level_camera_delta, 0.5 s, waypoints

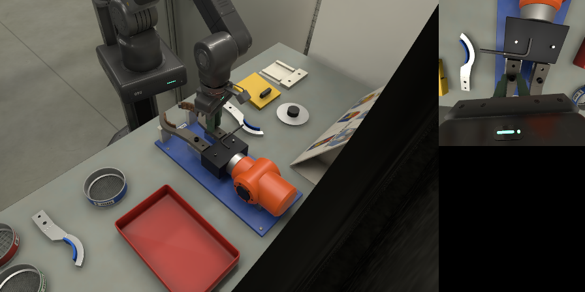R -4 623 611, 0 100 -1, -54 -1 -84, 20. Base. Camera 723, 1 76 65, 100 -2 0

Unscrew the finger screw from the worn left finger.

R499499500500500500490 B501501500
